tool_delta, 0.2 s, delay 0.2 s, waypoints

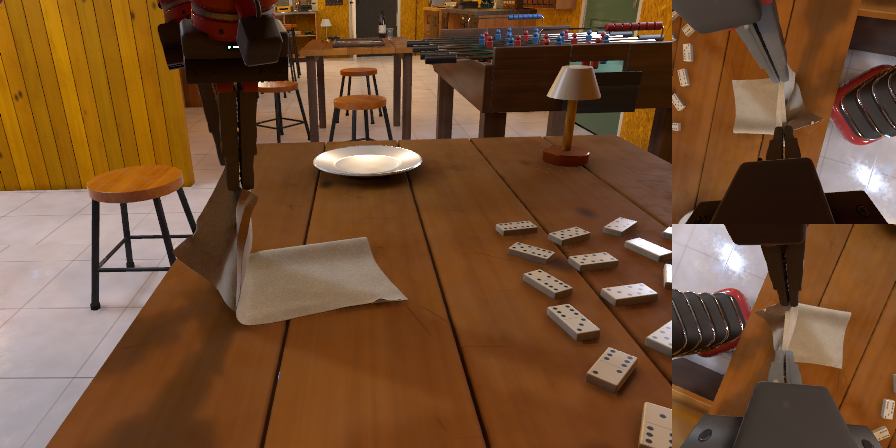R -95 147 480, -11 97 24, 96 4 28, 1. L -120 146 562, 18 96 -21, -95 11 -29, 2. Camera 289, -1 38 92, 100 3 0

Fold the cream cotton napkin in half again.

R483564537501500500499 L496446546523500502504
